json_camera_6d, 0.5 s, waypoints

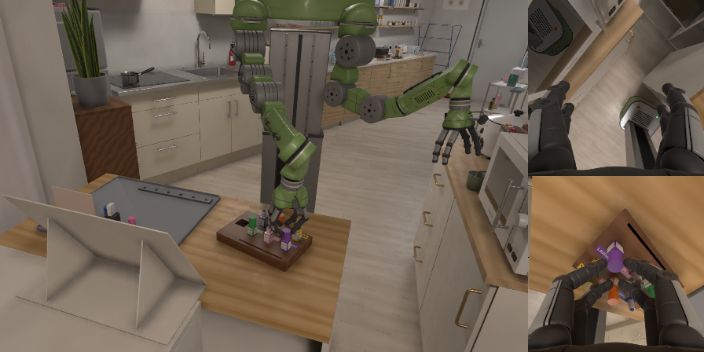R 61 144 1028, -8 81 58, -97 7 -23, 22, tips 18 -19 147, 18 19 147, -18 10 147, -18 -13 146. L 622 -66 1157, 10 95 29, -91 21 -36, 126, tips 18 74 147, 18 -74 147, -18 -74 147, -18 74 147. Base. Camera 672, 4 -90 -43
{"right": {"position": [0.061, 0.144, 1.028], "rotation": [0.222, 0.580, -0.784, -0.972, 0.066, -0.227], "gripper": 0.022, "thumb": [0.018, -0.019, 0.147], "index": [0.018, 0.019, 0.147], "middle": [-0.018, 0.010, 0.147], "ring": [-0.018, -0.013, 0.146]}, "left": {"position": [0.622, -0.066, 1.157], "rotation": [0.403, 0.225, -0.887, -0.910, 0.205, -0.361], "gripper": 0.126, "thumb": [0.018, 0.074, 0.147], "index": [0.018, -0.074, 0.147], "middle": [-0.018, -0.074, 0.147], "ring": [-0.018, 0.074, 0.147]}, "base": [0.000, 0.000, 0.000]}

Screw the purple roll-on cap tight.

{"right": {"position": [0.064, 0.144, 1.028], "rotation": [0.081, 0.588, -0.805, -0.995, 0.002, -0.099], "gripper": 0.001, "thumb": [0.018, 0.001, 0.139], "index": [0.018, -0.009, 0.134], "middle": [-0.018, -0.015, 0.133], "ring": [-0.018, 0.013, 0.134]}, "left": {"position": [0.621, -0.066, 1.157], "rotation": [0.397, 0.225, -0.890, -0.912, 0.202, -0.356], "gripper": 0.126, "thumb": [0.018, 0.074, 0.147], "index": [0.018, -0.074, 0.147], "middle": [-0.018, -0.074, 0.147], "ring": [-0.018, 0.074, 0.147]}, "base": [0.000, 0.001, -0.001]}
